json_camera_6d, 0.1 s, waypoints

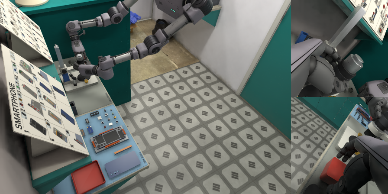R -468 -291 1542, -4 68 73, 49 66 -58, 66, tips 15 6 124, 24 87 126, 5 87 125, -11 40 66, -27 38 60. L -419 -225 1339, -48 -49 73, 88 -30 37, 37, tips 15 -22 124, 23 -74 125, 5 -74 125, -12 -43 56, -28 -40 51. Base. Camera 1857, 5 -68 -73
{"right": {"position": [-0.468, -0.291, 1.542], "rotation": [0.871, -0.333, 0.361, 0.489, 0.656, -0.576], "gripper": 0.066, "thumb": [0.015, 0.006, 0.124], "index": [0.024, 0.087, 0.126], "middle": [0.005, 0.087, 0.125], "ring": [-0.011, 0.040, 0.066], "little": [-0.027, 0.038, 0.060]}, "left": {"position": [-0.419, -0.225, 1.339], "rotation": [-0.039, -0.818, -0.573, 0.876, -0.304, 0.374], "gripper": 0.037, "thumb": [0.015, -0.022, 0.124], "index": [0.023, -0.074, 0.125], "middle": [0.005, -0.074, 0.125], "ring": [-0.012, -0.043, 0.056], "little": [-0.028, -0.040, 0.051]}, "base": [0.000, 0.000, 0.000]}

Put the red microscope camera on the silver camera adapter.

{"right": {"position": [-0.468, -0.287, 1.545], "rotation": [0.879, -0.321, 0.354, 0.475, 0.664, -0.578], "gripper": 0.060, "thumb": [0.015, 0.009, 0.124], "index": [0.024, 0.085, 0.126], "middle": [0.005, 0.084, 0.125], "ring": [-0.012, 0.040, 0.065], "little": [-0.027, 0.038, 0.058]}, "left": {"position": [-0.419, -0.225, 1.339], "rotation": [-0.047, -0.823, -0.567, 0.879, -0.304, 0.368], "gripper": 0.024, "thumb": [0.017, -0.051, 0.115], "index": [0.024, -0.061, 0.122], "middle": [0.005, -0.057, 0.120], "ring": [-0.012, -0.043, 0.056], "little": [-0.027, -0.039, 0.051]}, "base": [0.000, 0.000, 0.000]}
